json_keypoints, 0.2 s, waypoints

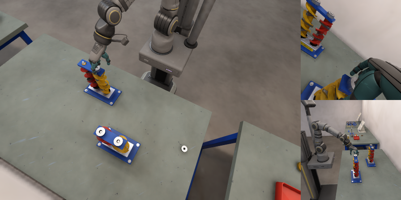R 448 -134 1013, -1 0 -100, 96 -26 -1, 41, tips 13 3 105, 13 76 105, 6 37 62. Base. Camera 707 188 1502, -41 -12 -90, -44 89 8
{"arm": {"points": [448.2, -134.4, 1133.3, 418.0, -126.2, 1013.4, 477.1, -142.4, 1013.1], "thumb": [13.0, 2.7, 104.6], "index": [13.0, 76.1, 105.2], "middle": [5.6, 36.9, 61.9]}, "base": [0.0, 0.0, 0.000]}

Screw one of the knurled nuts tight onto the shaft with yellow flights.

{"arm": {"points": [457.3, -153.9, 1133.1, 428.2, -146.0, 1013.1, 486.3, -161.9, 1013.1], "thumb": [12.3, 3.5, 104.4], "index": [13.1, 75.8, 105.2], "middle": [5.6, 36.9, 61.4]}, "base": [1.0, -1.0, 0.000]}
